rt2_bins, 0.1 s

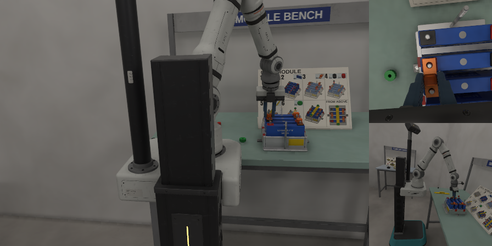R 455 -240 125, 21 0 -98, 0 -100 0, 21. Base. Camera -898 -154 532, 93 20 -31, 19 -98 -6

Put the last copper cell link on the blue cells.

0 128 128 126 128 128 128 252 128 128 128
